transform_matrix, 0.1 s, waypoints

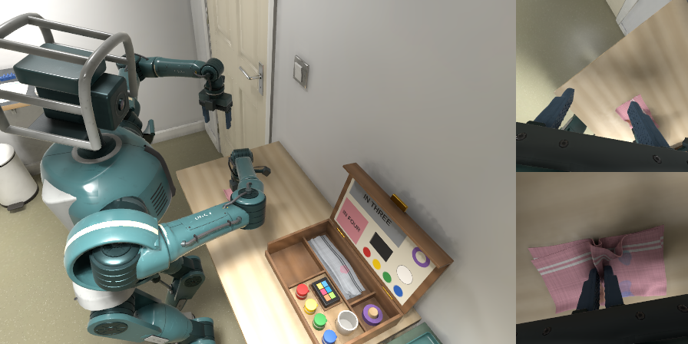R 383 164 14, 0 0 -100, 17 -99 0, 9. L 346 394 212, 0 0 -100, 76 -65 0, 80. Base. Camera 212 -627 944, 20 69 -70, 96 -27 0
right matrix: 0.986 0.167 0.003 0.383 0.167 -0.986 0.002 0.164 0.003 -0.002 -1.000 0.014; gripper: 0.009
left matrix: 0.651 0.759 0.000 0.346 0.759 -0.651 0.002 0.394 0.001 -0.001 -1.000 0.212; gripper: 0.080
base: 0.000 0.000 0.000

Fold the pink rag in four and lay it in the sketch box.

right matrix: 0.986 0.167 0.002 0.383 0.167 -0.986 0.002 0.163 0.002 -0.001 -1.000 0.012; gripper: 0.006
left matrix: 0.648 0.761 0.002 0.346 0.761 -0.648 0.002 0.394 0.003 0.000 -1.000 0.212
